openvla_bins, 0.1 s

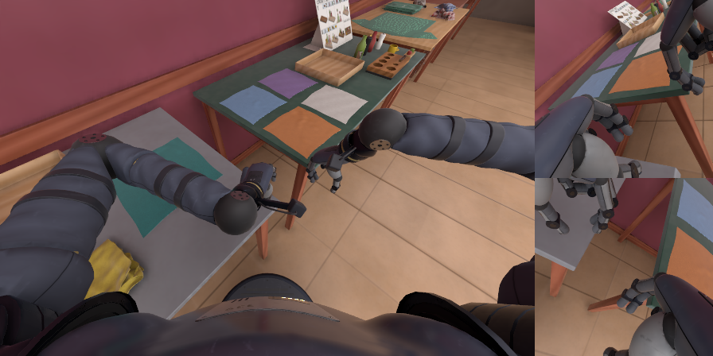R 161 14 513, 16 73 66, -60 -47 65, 52, tips 15 13 124, 24 80 126, 6 80 125, -10 40 66, -22 39 59. L 7 23 514, 18 32 93, -10 95 -31, 32, tips 15 -23 125, 24 -70 125, 7 -70 125, -10 -40 66, -21 -39 60. Base. Head 0 54. Camera 522, 0 -58 -81

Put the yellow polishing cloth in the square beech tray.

128 128 128 128 128 128 138 128 128 128 128 128 128 128 128 128 128 128 128 128 128 128 128 128 128 128 128 128 84 128 128 128 128 128 128 128 128 128 128 128 128 128 128 128 129 128 141 128 128
